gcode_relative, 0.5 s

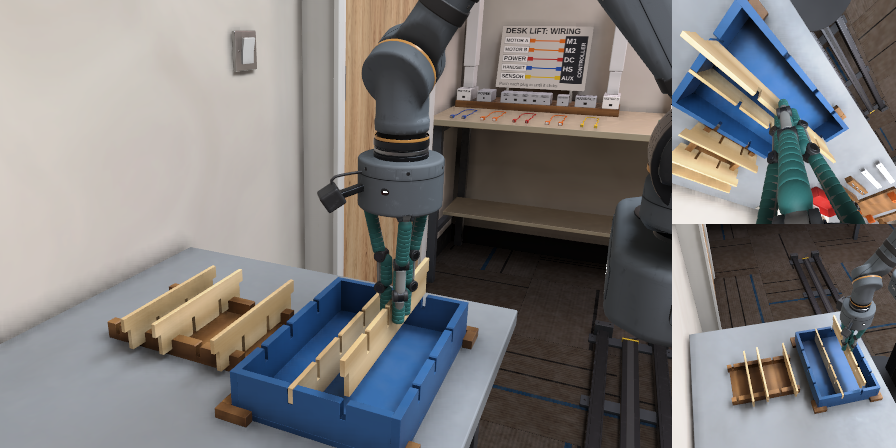R 392 150 102, 0 -3 -100, -100 0 0, 11. Base. Camera 172 799 447, 40 -86 -32, -90 -43 0

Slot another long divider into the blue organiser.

G91 G1 X0.7 Y-0.5 Z-16.8 A-0.5 B-0.2 C0.0 S0.9
